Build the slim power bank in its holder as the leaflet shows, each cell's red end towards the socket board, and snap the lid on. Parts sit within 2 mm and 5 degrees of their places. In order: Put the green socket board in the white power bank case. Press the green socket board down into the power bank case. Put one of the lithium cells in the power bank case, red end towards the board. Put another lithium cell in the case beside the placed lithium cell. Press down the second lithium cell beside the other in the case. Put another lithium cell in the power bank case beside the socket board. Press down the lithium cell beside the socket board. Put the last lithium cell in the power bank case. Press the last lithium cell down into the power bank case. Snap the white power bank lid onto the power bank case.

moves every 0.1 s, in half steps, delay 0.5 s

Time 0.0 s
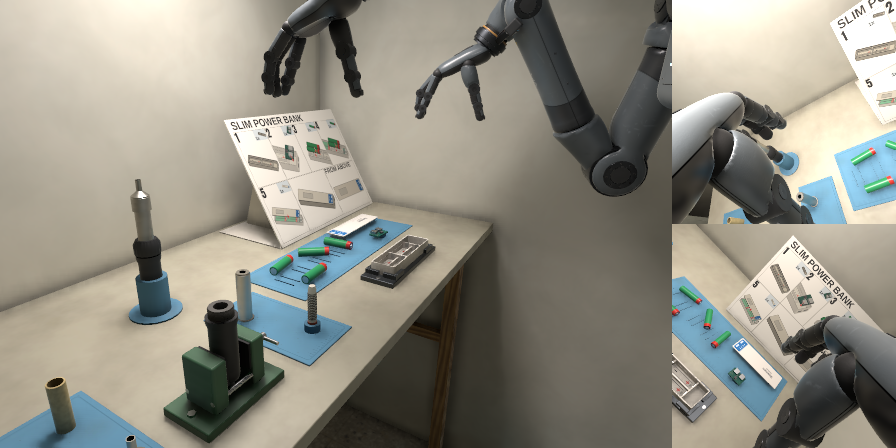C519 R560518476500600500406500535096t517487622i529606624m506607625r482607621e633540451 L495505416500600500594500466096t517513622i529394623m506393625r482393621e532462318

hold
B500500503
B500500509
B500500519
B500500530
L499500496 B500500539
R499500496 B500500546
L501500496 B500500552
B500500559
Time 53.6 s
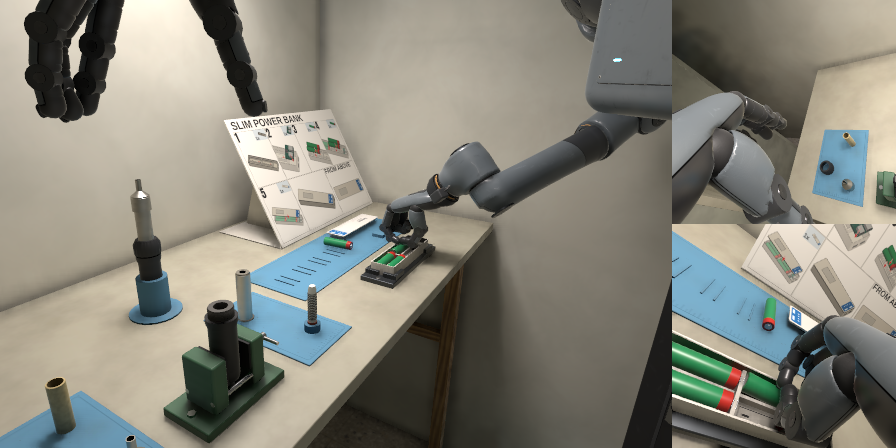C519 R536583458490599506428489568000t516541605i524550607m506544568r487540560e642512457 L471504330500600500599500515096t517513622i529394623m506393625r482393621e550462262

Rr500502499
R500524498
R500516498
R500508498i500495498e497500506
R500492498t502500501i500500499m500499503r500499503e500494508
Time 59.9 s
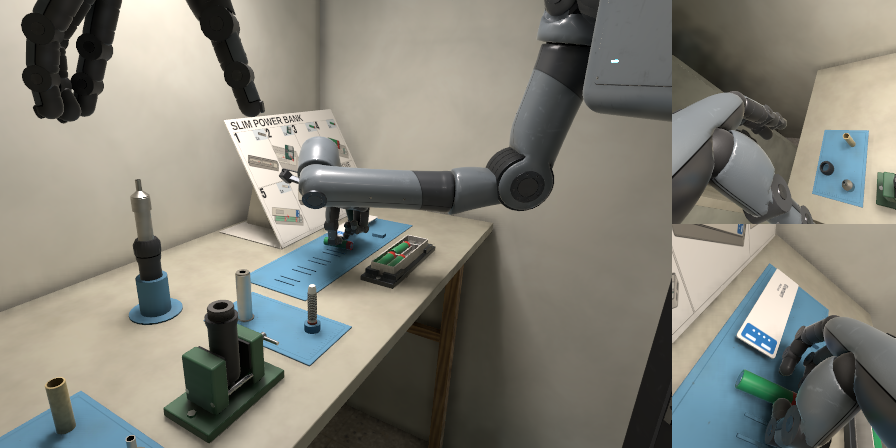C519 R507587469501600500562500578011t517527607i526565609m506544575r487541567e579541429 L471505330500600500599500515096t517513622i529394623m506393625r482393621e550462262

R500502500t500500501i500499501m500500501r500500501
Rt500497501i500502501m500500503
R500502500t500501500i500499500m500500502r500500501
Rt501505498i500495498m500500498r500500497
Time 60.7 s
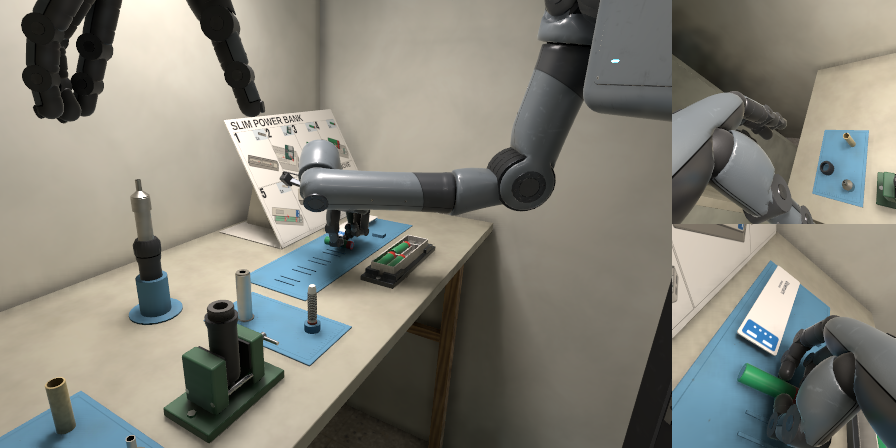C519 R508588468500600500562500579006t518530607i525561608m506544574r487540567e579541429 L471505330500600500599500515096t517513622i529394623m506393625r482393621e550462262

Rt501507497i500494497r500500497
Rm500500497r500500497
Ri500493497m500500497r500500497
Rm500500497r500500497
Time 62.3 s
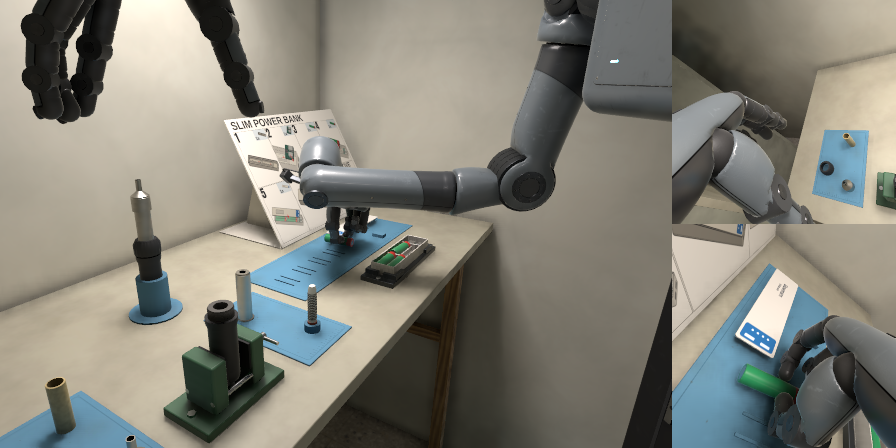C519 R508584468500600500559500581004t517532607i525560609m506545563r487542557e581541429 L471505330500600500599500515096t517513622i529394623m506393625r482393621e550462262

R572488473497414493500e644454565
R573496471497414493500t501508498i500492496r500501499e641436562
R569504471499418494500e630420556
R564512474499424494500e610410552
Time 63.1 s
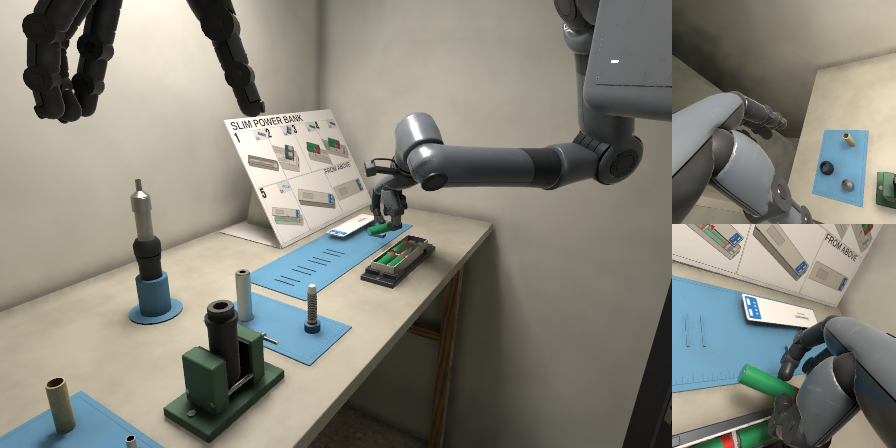C519 R534575459509600502459501591004t517532608i525559609m506545563r486543556e629528447 L471505330500600500599500515096t517513622i529394623m506393625r482393621e550462262

hold
R500502502500500500500
hold
hold
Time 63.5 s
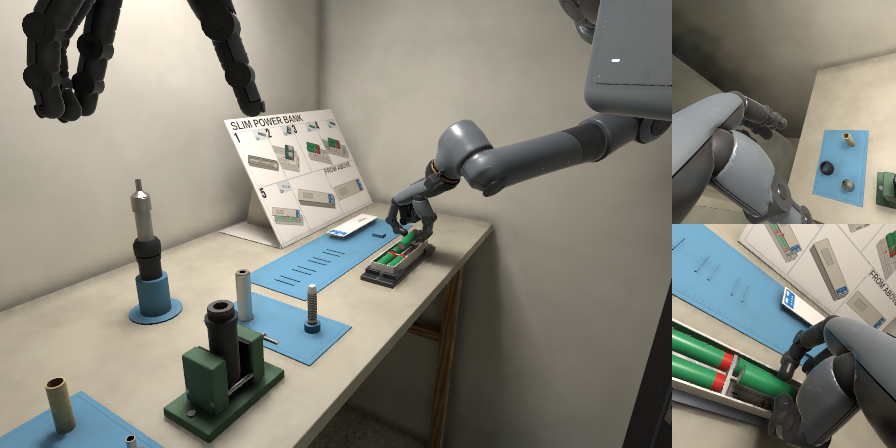C519 R542579456510599506430502572004t517532608i525559609m506545563r486543556e641515454 L471505330500600500599500515096t517513622i529394623m506393625r482393621e550462262

R502500502505500495500
R502500502510498492500
R500502502507498493500
R498504500503500494500
R500506500
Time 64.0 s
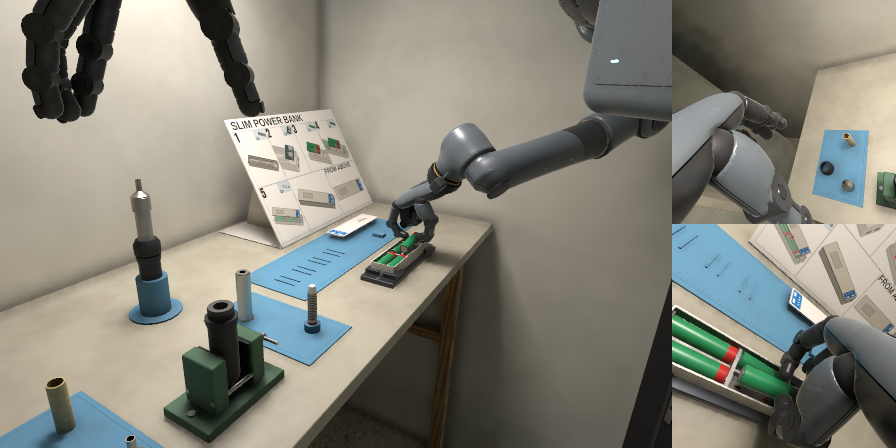C519 R542580456510599506428503569004t517532608i525559609m506545563r486543556e642513455 L471505330500600500599500515096t517513622i529394623m506393625r482393621e550462262

R502508500
R500506498
R497504495
R497502495498500502500
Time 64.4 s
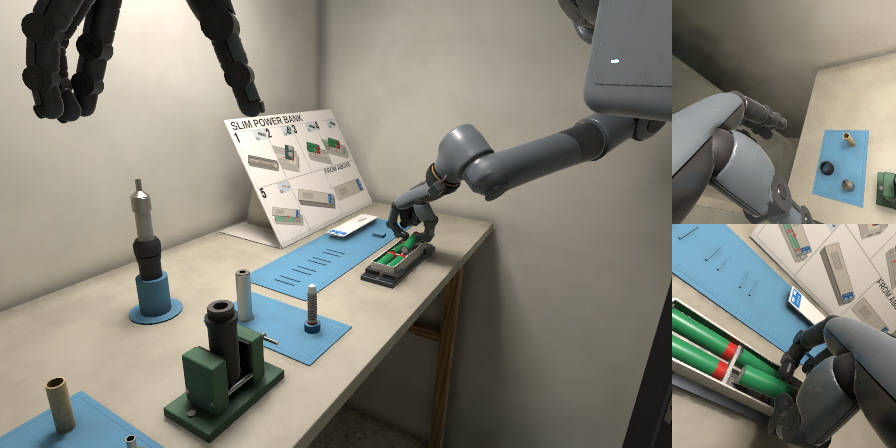C519 R542580457515598511427503568004t517532608i525559609m506545563r486543556e640515456 L471505330500600500599500515096t517513622i529394623m506393625r482393621e550462262

R498502498495500503500
R500504498493500505500
R500504500491500506500
R500504500489500506500
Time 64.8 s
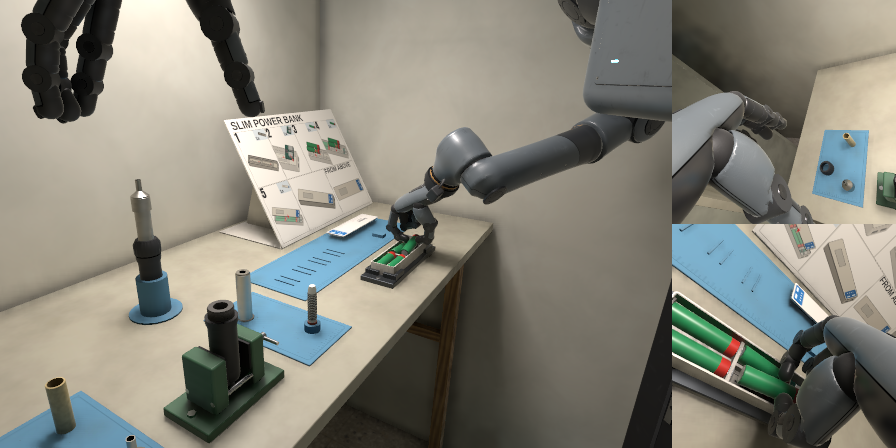C519 R542581457516598511427504569004t517532608i525559609m506545563r486543556e639516455 L471505330500600500599500515096t517513622i529394623m506393625r482393621e550462262

R502504500491500506500t501506497i499495498
Rt501502499i500498499
Rt500499500i500501500
Rt500498500i500502500
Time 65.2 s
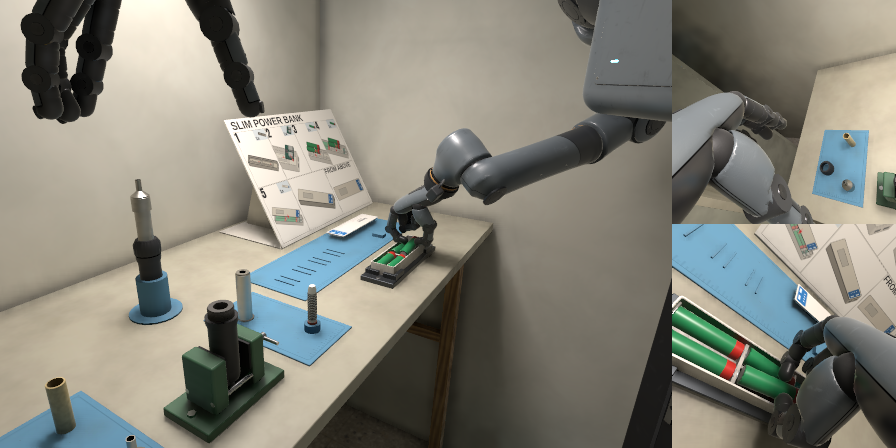C519 R542582456513599507427505568004t517532608i525559609m506545563r486543556e641515455 L471505330500600500599500515096t517513622i529394623m506393625r482393621e550462262

Rt500497500i500503500
Rt500497500i500503500
Rt500497501i500503501
Rt500497501i500503501
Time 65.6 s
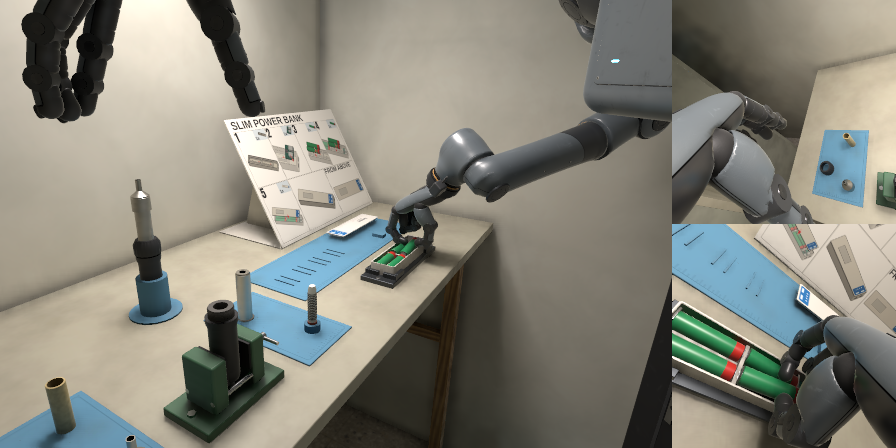C519 R542583456509600502427505568004t517532608i525559609m506545563r486543556e642513455 L471505330500600500599500515096t517513622i529394623m506393625r482393621e550462262

Rt500497501i500503501
Rt500497501i500503501
Rt500497501i500503501
hold
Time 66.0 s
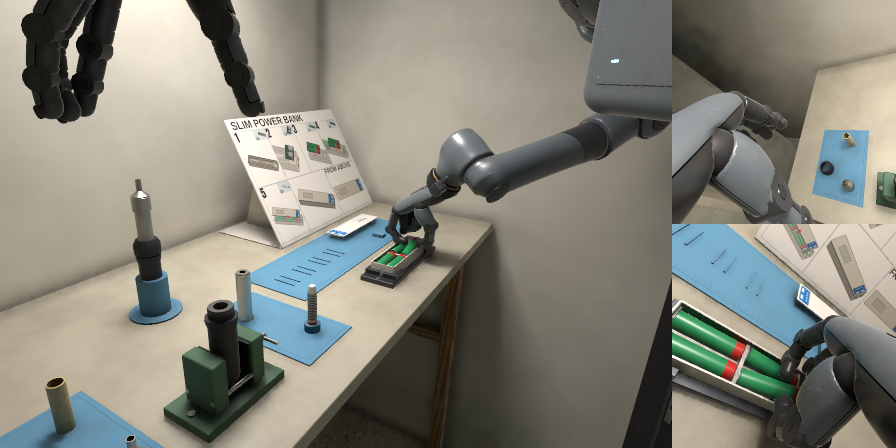C519 R542583456509600502427506568008t517529608i525562608m506545563r486543556e642513455 L471505330500600500599500515096t517513622i529394623m506393625r482393621e550462262

hold
R496496497499500504500t500502500i500499501m500499512r501497511
R493490497498500510500t500501499i500499500m500499511r501497510
R493490497498500512500t501505498i500496498m500499508r500498507
R495492495498500512500t501507497i500494497m500500498r500501498
R499496496498502508500t500504500i500496500m500500501r500500501
R500500498i499497502
R498504500t499500502i500498502
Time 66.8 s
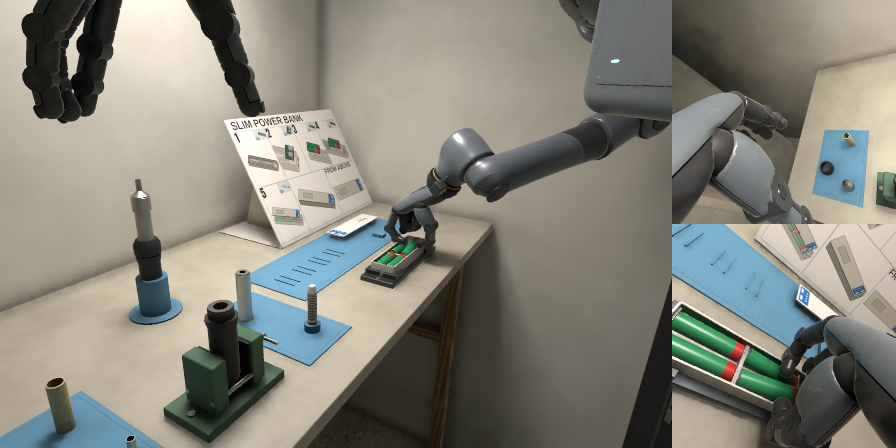C519 R541582455507600501427504568009t517528608i525563609m506544569r487541561e643513454 L471505330500600500599500515096t517513622i529394623m506393625r482393621e550462262

R498506500t500502501i500496501
R500508500t500503500i500495500
R500512498t500504500i499495500
R500518500i500496500e495502503
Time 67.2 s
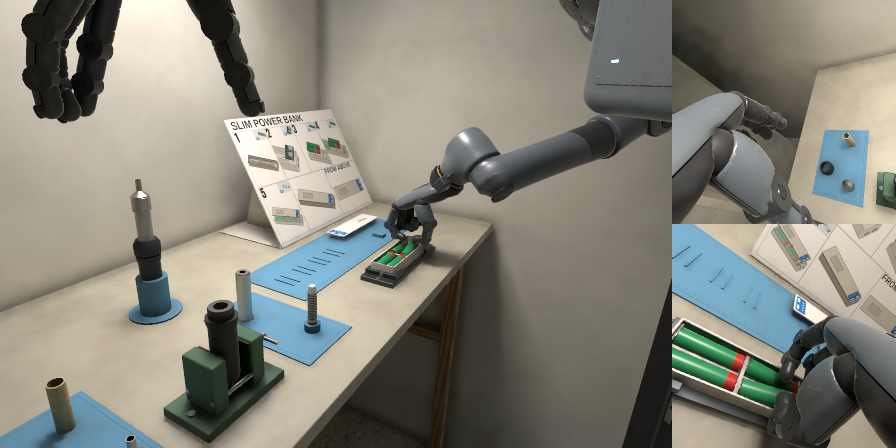C519 R540581455500600500427500569001t518533606i525558608m506543573r487540565e645512452 L471505330500600500599500515096t517513622i529394623m506393625r482393621e550462262

R498520500t501503501i500497500
R498524502t501503501
R498528502
R500530502
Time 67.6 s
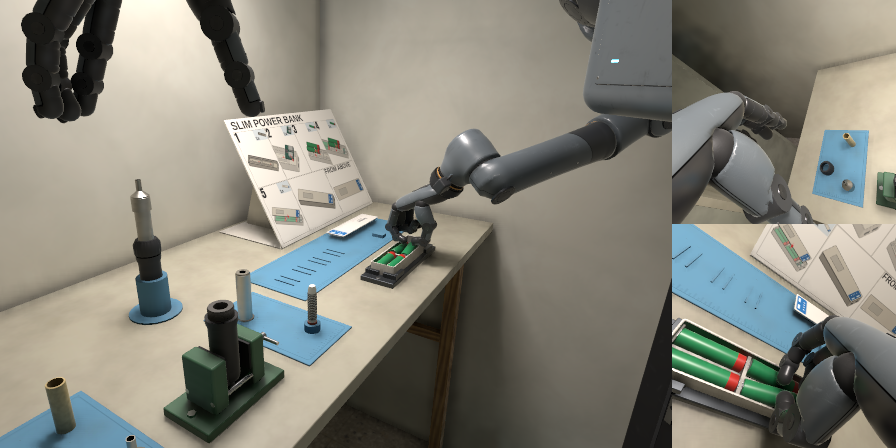C519 R540582454500600500427500569000t517535607i525554609m506544574r487540566e645513452 L471505330500600500599500515096t517513622i529394623m506393625r482393621e550462262

R500530502t502499501i500499500
Rt503502500i500497498m500500499r500500499
R500530502t503506499i500494497m500500497r500500497
Rt503508500
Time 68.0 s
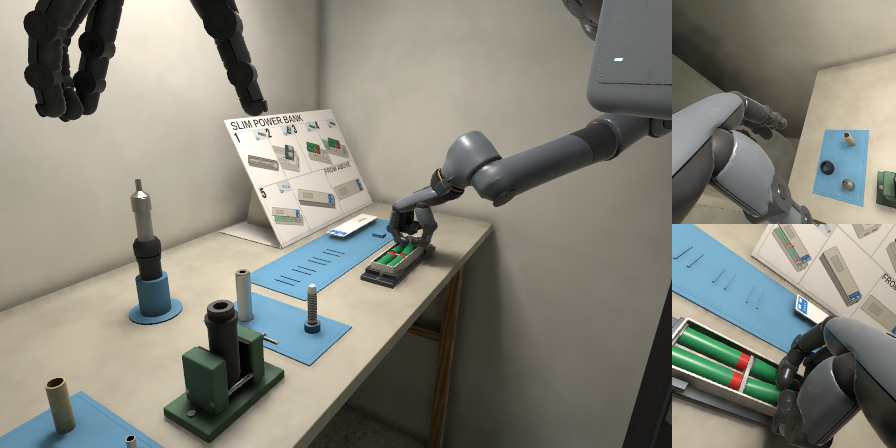C519 R540582454499600501427499569000t516535606i524552609m506544574r487540566e644513452 L472504330500600501599500515096t517513622i529394623m506393625r482393621e550462262

Rm500500497r500500497
R499524504m500500497r500500497
R497518506m500500497
R497508507r500500498
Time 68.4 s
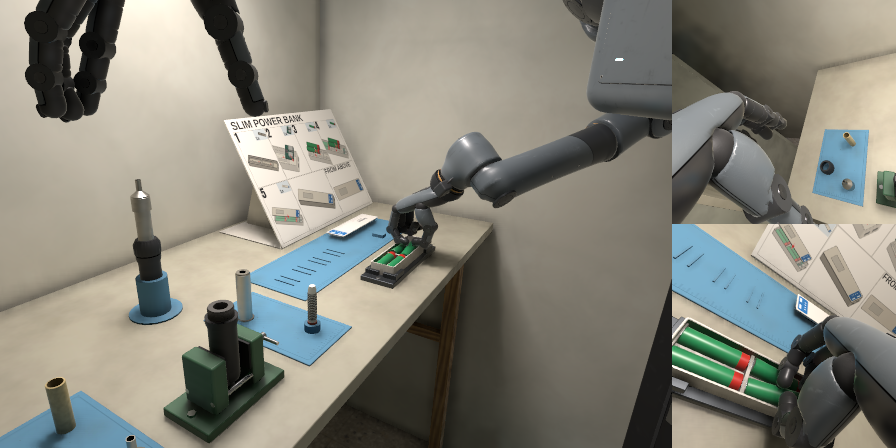C519 R540583454499600501427499569000t515533604i524551606m506544574r487540566e644513452 L471505330500600501599500515096t517513622i529394623m506393625r482393621e550462262

R498494508t503503502i500503502m500499500r500500501
R499480506t502496503i501512503m500500504r500500503
R500476502t501491503i502517503m500500506r500500506
R502482500t500491502i501515502
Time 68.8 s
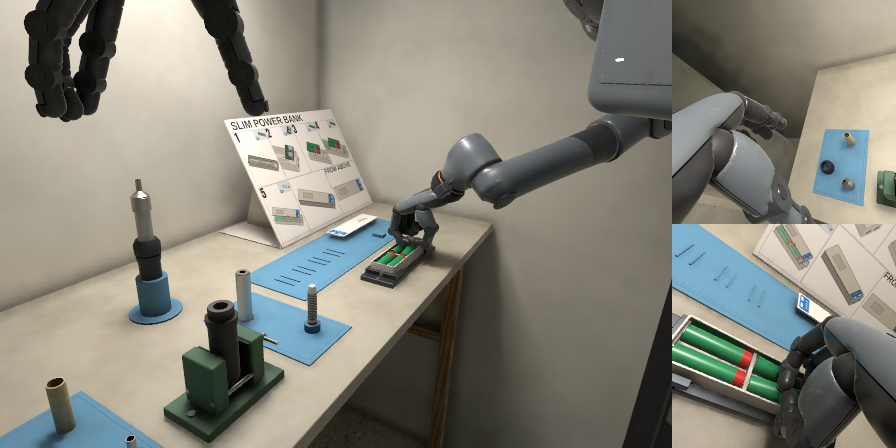C519 R540583453500600501427499569000t515534604i524547605m506544570r487540562e644513452 L472504330500600501599500515096t517513622i529394623m506393625r482393621e550462262

R502490500
hold
hold
hold
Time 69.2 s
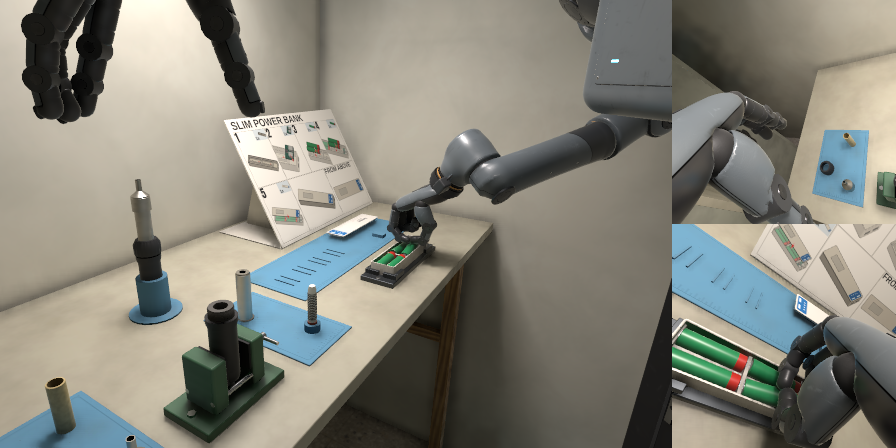C519 R540580454500600500427500569000t517535606i525554607m506543571r487540563e645512453 L471505330500600500599500515096t517513622i529394623m506393625r482393621e550462262

R507504507508498491500
R512508512514498482500
R511510516516500479500e476514520
R509512516516500481500
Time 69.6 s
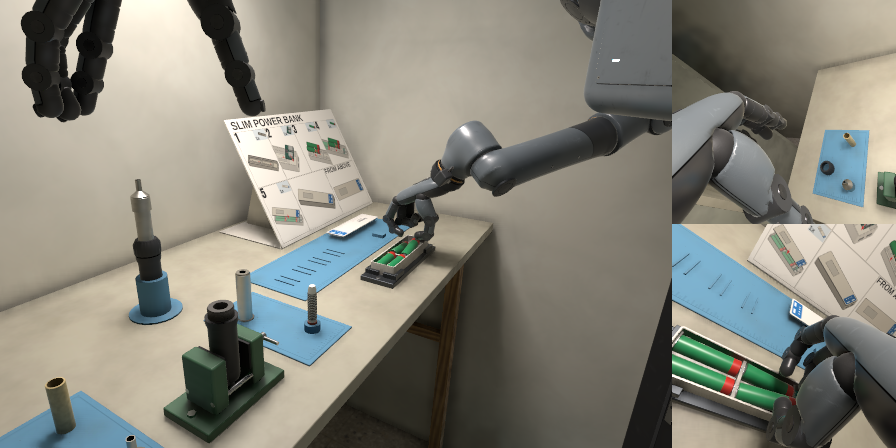C519 R540578454500600500427500569010t517528608i526566609m506544575r487540567e645511453 L471505330500600500599500515096t517513622i529394623m506393625r482393621e550462262

R504512511511500488500
R502512502t500501500
R502512498i500499500
R500510498
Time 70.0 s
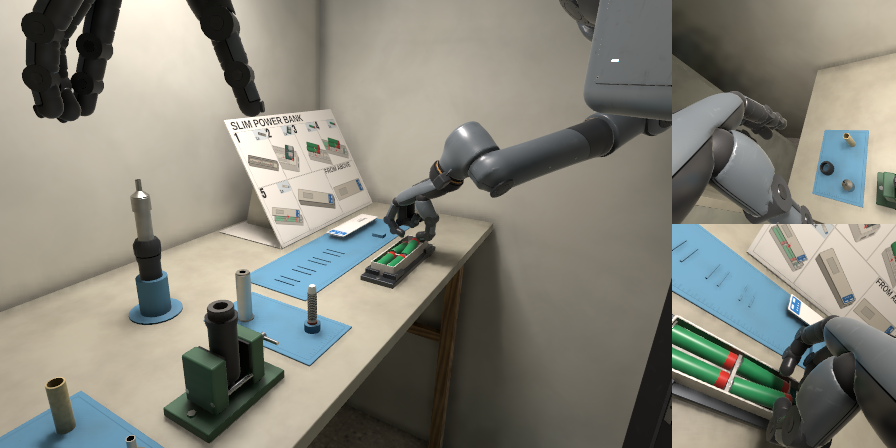C519 R542579457509599507427502568010t517528608i526566609m506544575r487540567e642513455 L471505330500600500599500515096t517513622i529394623m506393625r482393621e550462262

R500506500
hold
hold
Rt500499500i500498501
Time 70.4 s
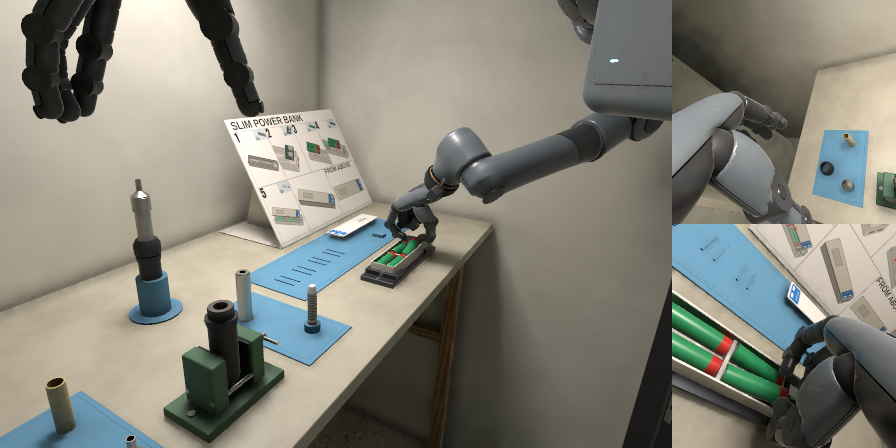C519 R543582459516598513427503568010t517528608i526566609m506544575r487540567e640515456 L471505330500600500599500515096t517513622i529394623m506393625r482393621e550462262

Ri499496501
hold
Ri499495500
R502506498i499495500
Ri499495500
R502504498i499495500
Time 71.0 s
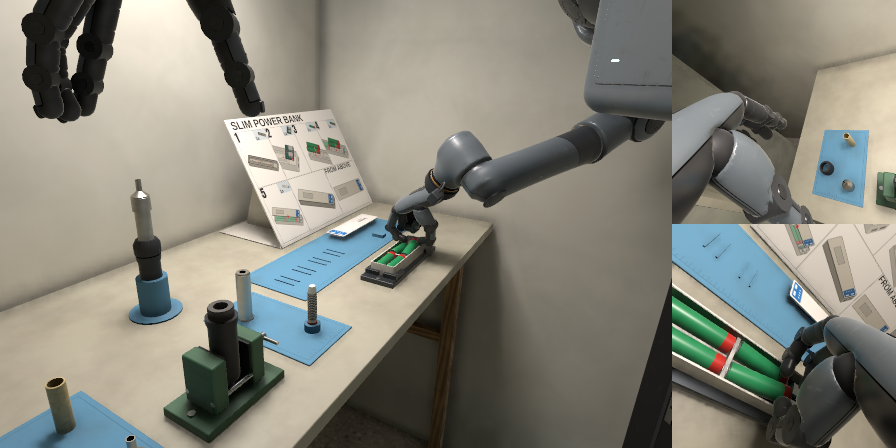C519 R543582459516598513427502568009t517528608i526564609m506544575r487540567e640515456 L471505330500600500599500515096t517513622i529394623m506393625r482393621e550462262

Ri499495500
Ri499495500
Rt501508498i500495497m500500499r500500499
Rt502515494i499489492m500500497r500500497
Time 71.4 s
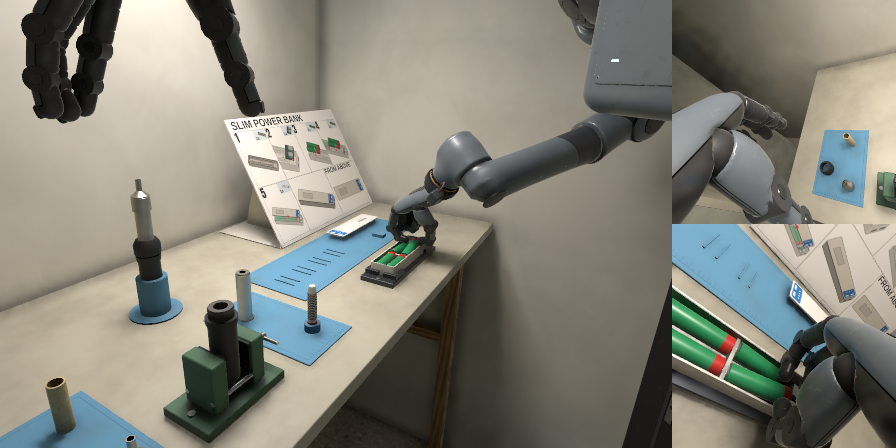C519 R543582459515598513427502569007t517527608i525558609m506544575r487540567e640515456 L471505330500600500599500515096t517513622i529394623m506393625r482393621e550462262

Rt503521490i499484488
Rm500500497r500500497
Rt503521490i498481487m500500497r500500497
Rm500500497r500500497
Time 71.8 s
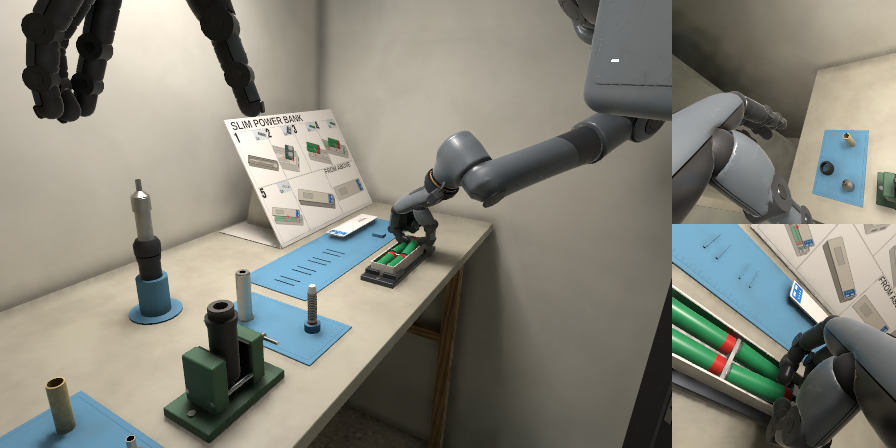C519 R543582459516598513427502568006t517527608i525555609m506544575r487540567e639515456 L471505330500600500599500515096t517513622i529394623m506393625r482393621e550462262

Rm500500497r500500497
hold
Rt503521489m500500497r500500497
hold
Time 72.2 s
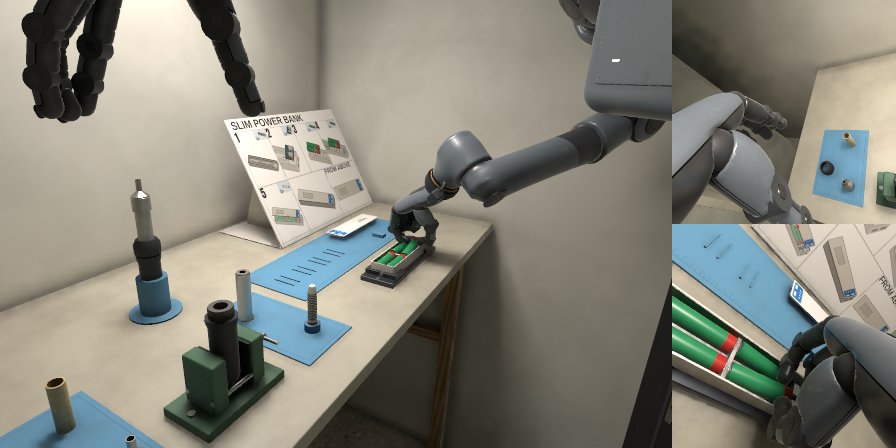C519 R543582458516598513427503568005t517529608i525556609m506544571r487540563e639515456 L471505330500600500599500515096t517513622i529394623m506393625r482393621e550462262

hold
R502502500m500500497r500501498
R502498500
R502492502495500503500
R502484502493500507500t503517492i499484490m500501499r500501499
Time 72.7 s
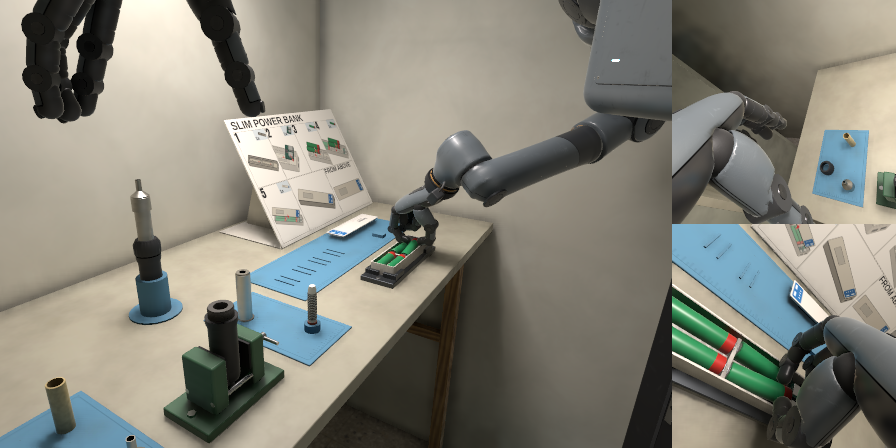C519 R543582458516598513427503568005t517528609i525556610m506544567r487540559e639515456 L471505330500600500599500515096t517513622i529394623m506393625r482393621e550462262

R504484503492500509500t502512494i499489493m500501499
R504488503492502509500t501511495i499490494r500502499
R502494500
hold
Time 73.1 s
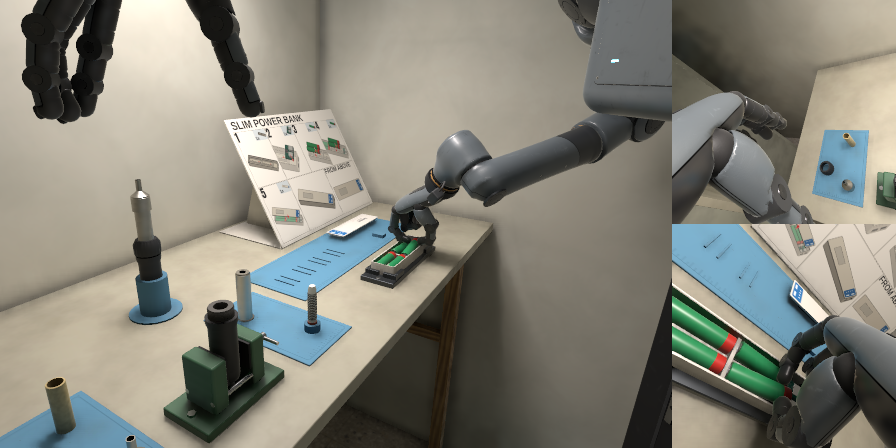C519 R543582459515598512427503568005t517529609i525556610m506544564r487541557e640514456 L471505330500600500599500515096t517513622i529394623m506393625r482393621e550462262

hold
R500502502503502494500
R502504502506504491500
R500506500505504495500
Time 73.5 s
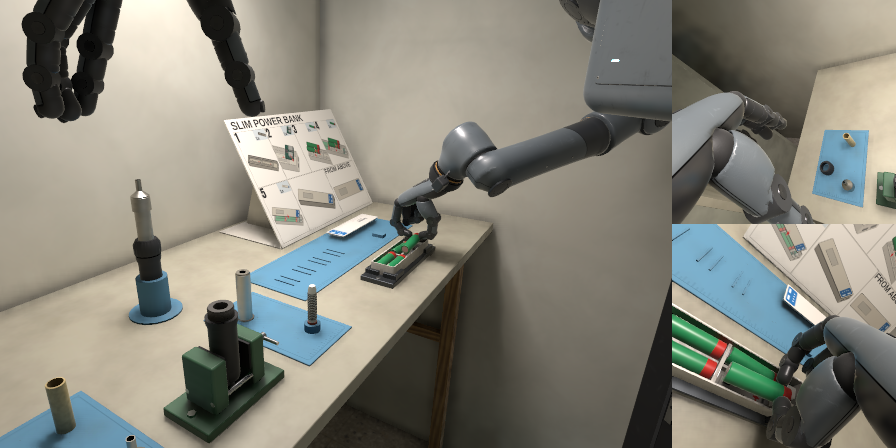C519 R544579459510599506428503569005t517528609i525556610m506545563r486543556e644511455 L471505330500600500599500515096t517513622i529394623m506393625r482393621e550462262

R500506500
R500504500
R498504498
R499504496498500502500
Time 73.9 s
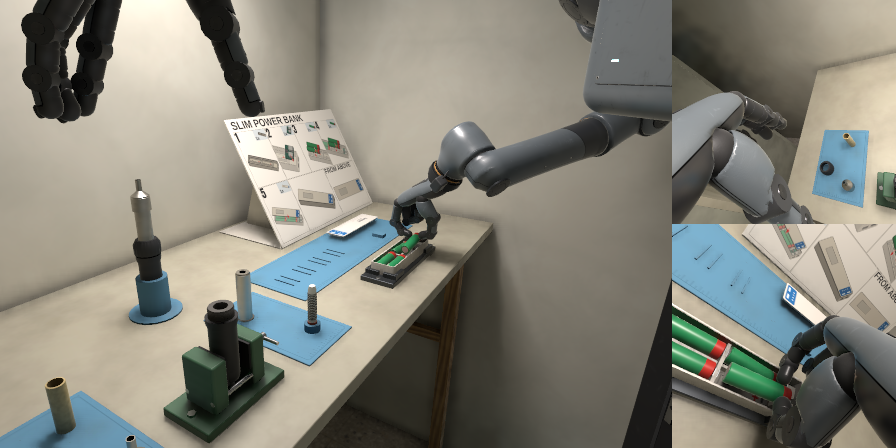C519 R544580459514599508429504570005t517528609i525556610m506545563r486543556e642513455 L471505330500600500599500515096t517513622i529394623m506393625r482393621e550462262

R498504498495500503500
R498504500491500504500
R502506500489500506500
R502506500491500506500
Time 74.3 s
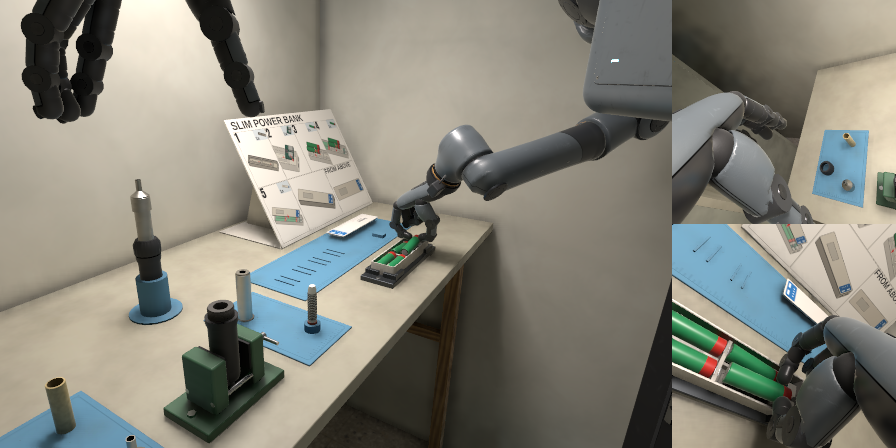C519 R544581459514599509429503571005t517528609i525556610m506545563r486543556e641514455 L471505330500600500599500515096t517513622i529394623m506393625r482393621e550462262

R500506500493500505500t501508496i500493495e507490505
R500504500495500503500t500503499i500497499
Rt500499500i500501500
R500500500t500498500i500501500
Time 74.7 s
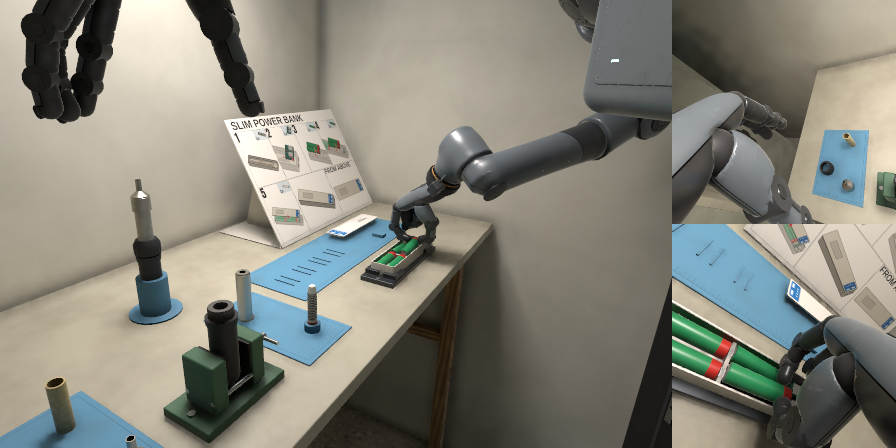C519 R543582458511599503429506570005t517528609i525556610m506545563r486543556e643513454 L471505330500600500599500515096t517513622i529394623m506393625r482393621e550462262

Rt500497500i500502500
Rt500497500i500503500
Rt500496500i500505500
Ri500506500
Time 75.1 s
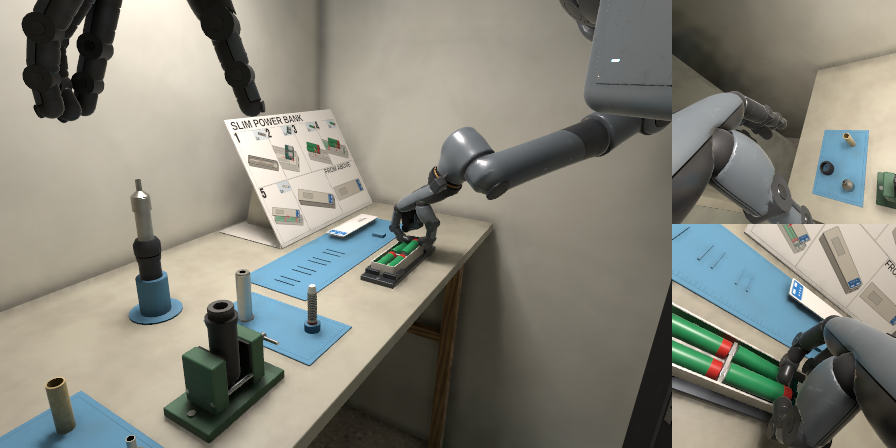C519 R543583458509600500429506570005t517528609i525556610m506545563r486543556e644511455 L471505330500600500599500515096t517513622i529394623m506393625r482393621e550462262

hold
Rt500501500i500504500
Rt500503500
Ri500501501
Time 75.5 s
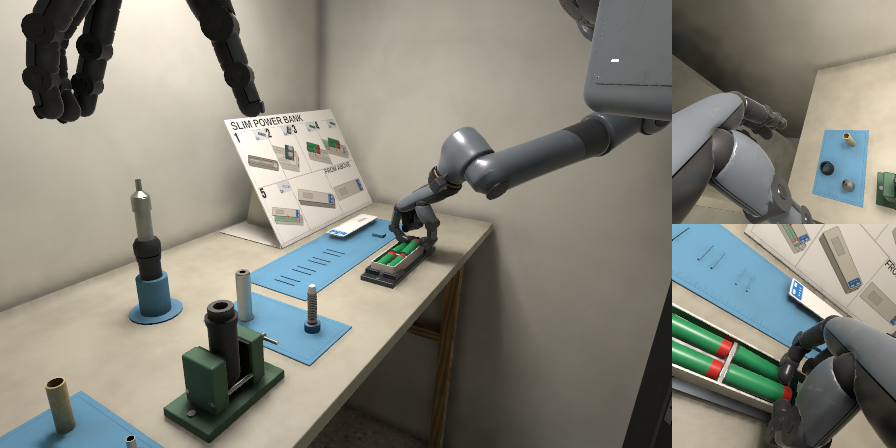C519 R543583458509600500429506570010t517525608i525559610m506545563r486543556e644511455 L471505330500600500599500515096t517513622i529394623m506393625r482393621e550462262

hold
Rt501503498i500499499m500499512r501497511
R495494495499498504500t501509496i499492496m500499510r500497509
R492490486500498508500t502513495i499489494m500500505r500499505
R491490484500498510500t502515494i499486493m500500497r500500497
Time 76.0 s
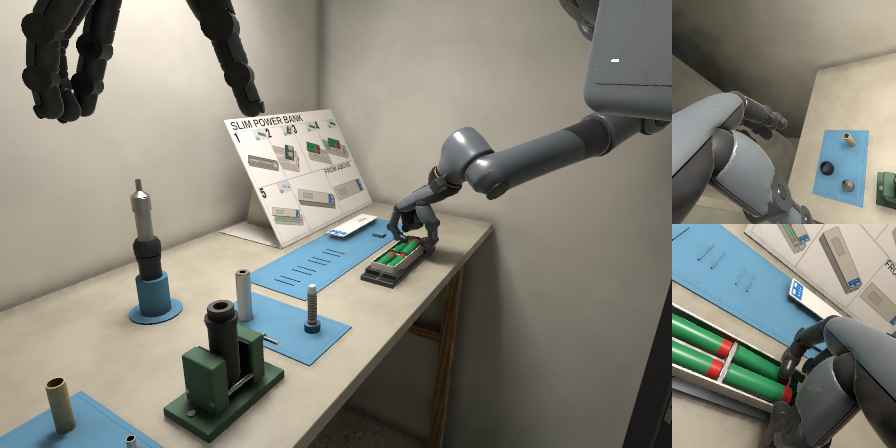C519 R543583458509600500429506570013t517525609i526564609m506545563r486543556e644511455 L471505330500600500599500515096t517513622i529394623m506393625r482393621e550462262

R490494486500498510500t499497502i500502503m500500503r500500503
R493498493500498508500t499495504i500501505
R498502498t499496504i500501505
R500506500t500502501i500496501
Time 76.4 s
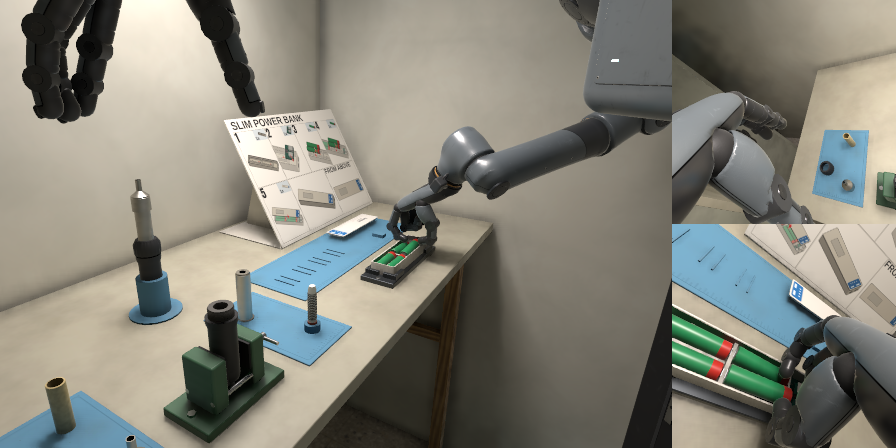C519 R542582457506600500428505569005t517530606i525560607m506543572r487540564e644511454 L471505330500600500599500515096t517513622i529394623m506393625r482393621e550462262

R498508502t500505500i500495500
R498510500t500506500
R498512500
R500516498t500503501
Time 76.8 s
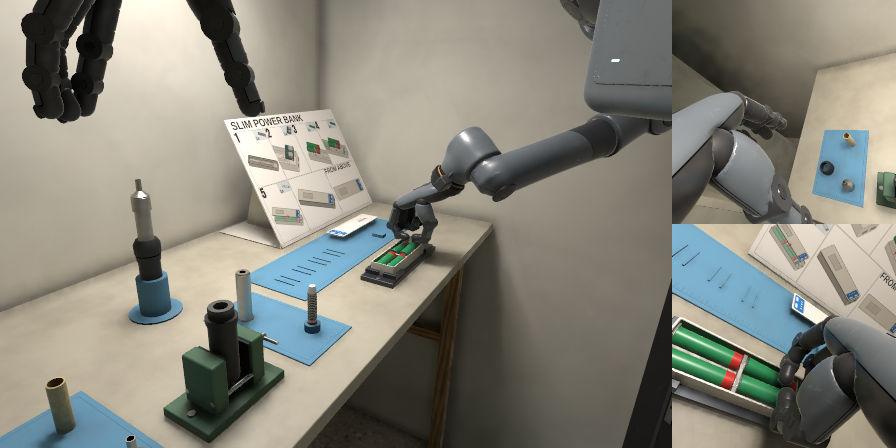C519 R541581455500600500427500568000t517533607i525556609m506543574r487540566e645511453 L471505330500600500599500515096t517513622i529394623m506393625r482393621e550462262

R500520498
R498522498t500502502
R498520498
R500520498t501503498i499494496m500500499r500500499
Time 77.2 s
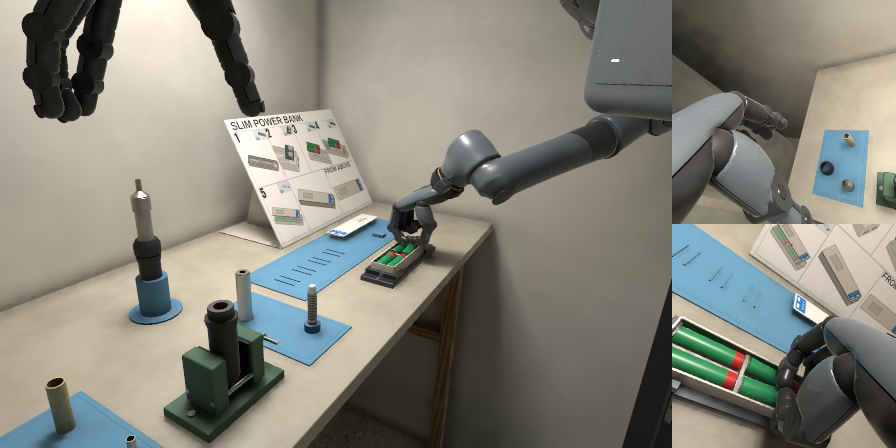C519 R540582455500600500427500568000t517539606i524551609m506544575r487541567e645512452 L471505330500600500599500515096t517513622i529394623m506393625r482393621e550462262

Rt503510495i499488492m500500497r500500497
Rt504515491i499483487
Ri499484489m500500497r500500497
Ri499485489m500500497r500500497
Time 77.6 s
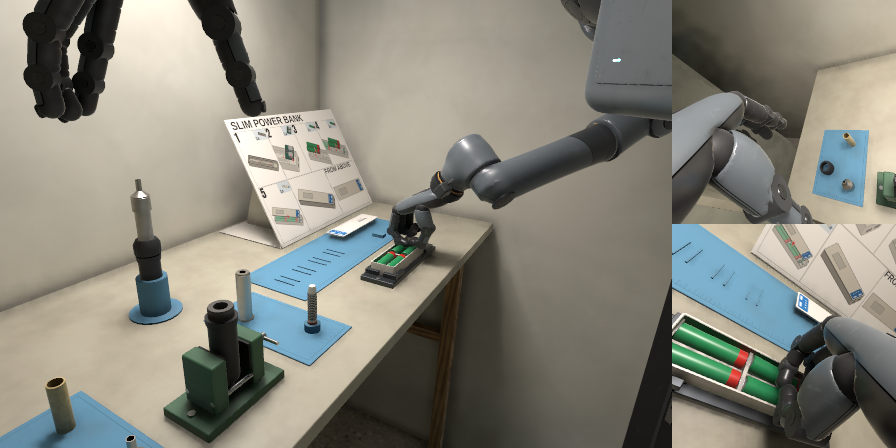C519 R540583455499600500427499568000t517541606i524551609m506544575r487541567e645513452 L471505330500600500599500515096t517513622i529394623m506393625r482393621e550462262

Rm500500497r500500497
R502514500
R500504500t504510495i500491493m500499500r500500501
R500490502t502503499i500499498m500500504r500500503
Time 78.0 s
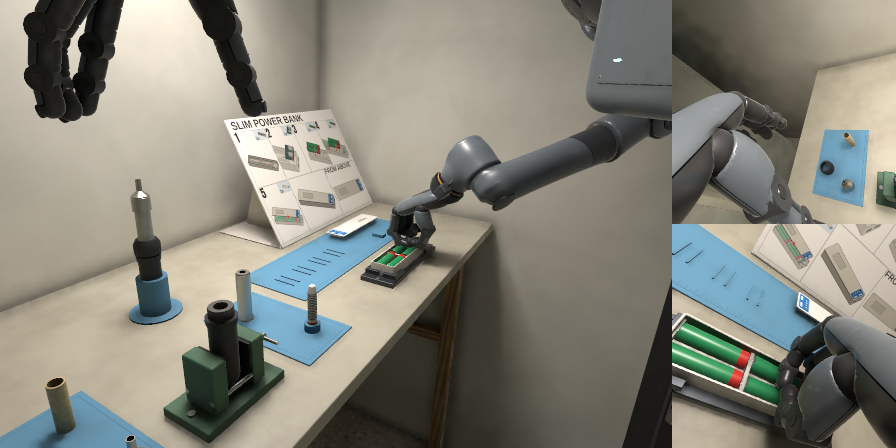C519 R540584455499600500427499568000t516541605i524549607m506544572r487541564e644513452 L471505330500600500599500515096t517513622i529394623m506393625r482393621e550462262

R494466509500498498500t502492502i501511501m500500506r500500505e498488520
R489448516500496498500t502485502i502517501
R488454520500496500500t501482503i502519501
R488468518500496500500t500480501i502520501r500500501
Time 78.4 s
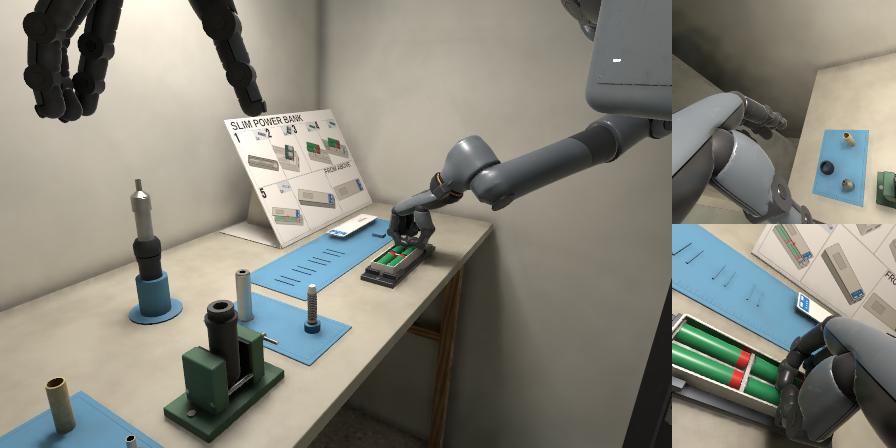C519 R540584455499600500427499569000t516541605i524548608m506544569r487541561e644513452 L471505330500600500599500515096t517513622i529394623m506393625r482393621e550462262

R493482513t500486503i501516503
Rt500489503
Rt500494502
hold
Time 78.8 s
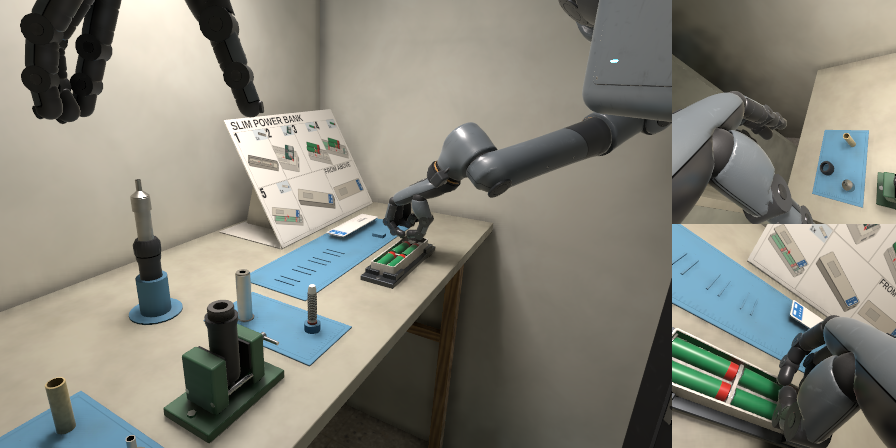C519 R538576457500600500426500567003t518532607i525561608m506543575r487541566e644510456 L471505330500600500599500515096t517513622i529394623m506393625r482393621e550462262

hold
R495500507502500500500
R481496525504498501500e489518494
R466492548506496499500e479536484
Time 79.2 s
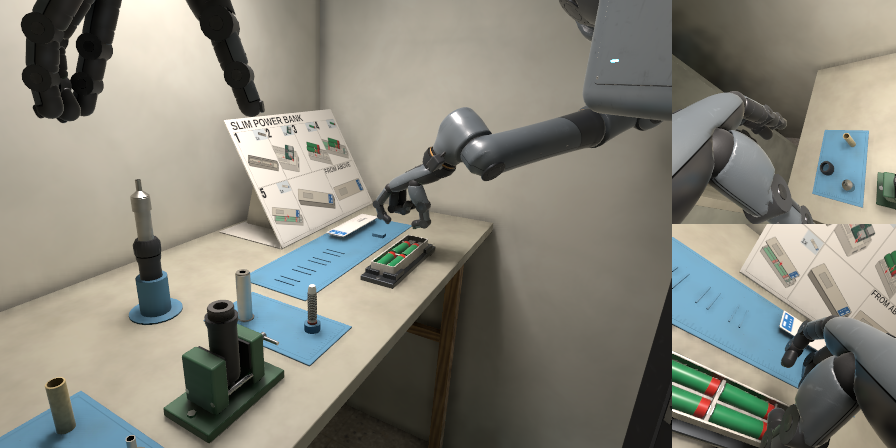C519 R537573459500600500425500566030t517515610i527579611m506544575r487541566e643510458 L471505330500600500599500515096t517513622i529394623m506393625r482393621e550462262

R456486569509496498500e466550477
R451482586509494498500e453558471
R454484591507494497500e444562463
R461486588502492498500e437564457
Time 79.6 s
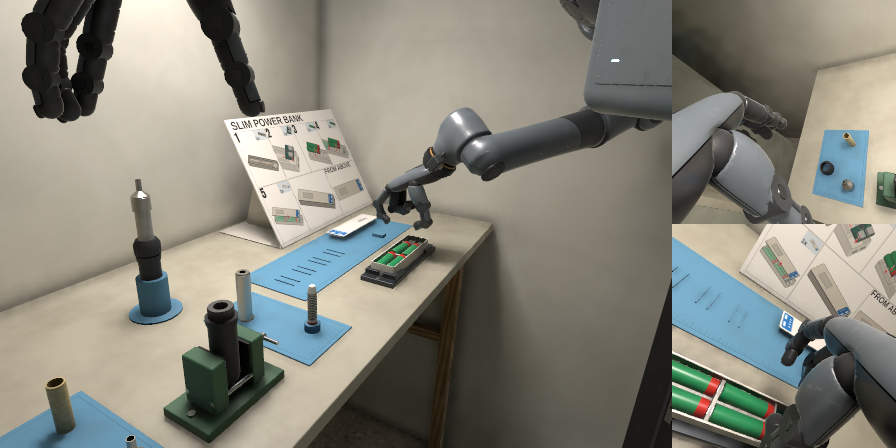C519 R536573461500600501425499566032t517513610i527580612m506544575r487541566e642511457 L471505330500600500599500515096t517513622i529394623m506393625r482393621e550462262

R471492578498490500500e433560455
R482500564496490499500e437548455
R487506546494490501500e442538460
R492510531493492503500e453528467
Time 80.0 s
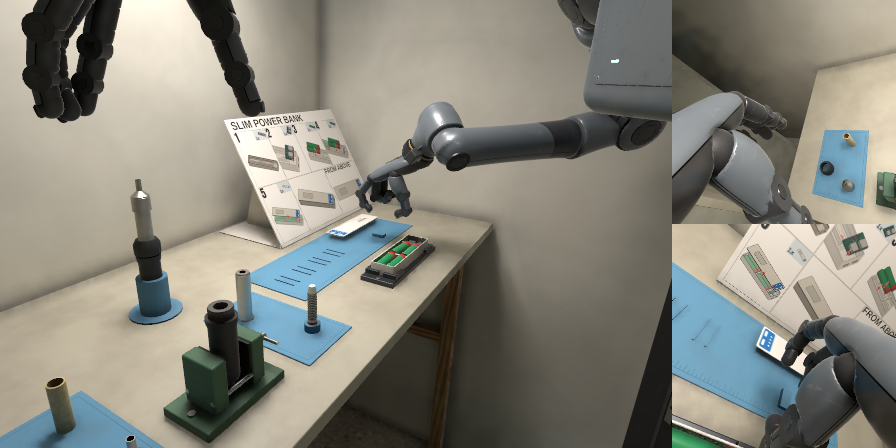C519 R527570474501600506423497563032t517512610i527580612m506544575r487541566e636520453 L471505330500600500599500515096t517513622i529394623m506393625r482393621e550462262

R497508518495494503500e470518476
R499504506e486508487
Re495502495
hold
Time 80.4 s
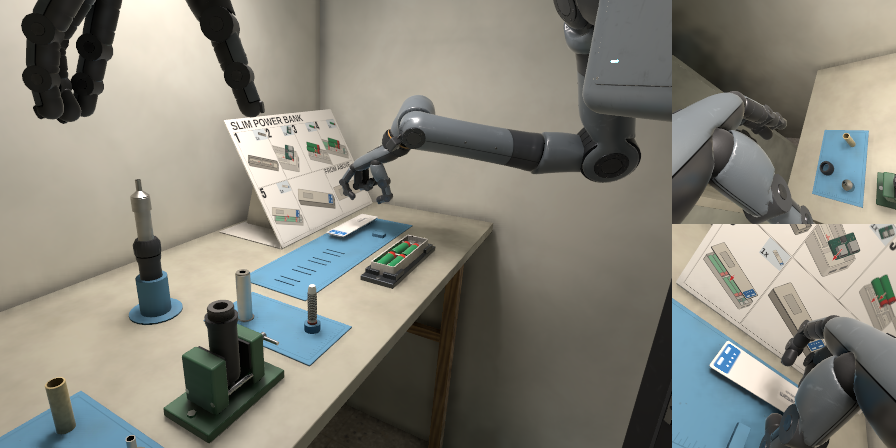C519 R520569491502600504418499558032t517512610i527580612m506544575r487541566e622533444 L471505330500600500599500515096t517513622i529394623m506393625r482393621e550462262

hold
hold
Ri500501501
Rt500497505i500506507m500501509
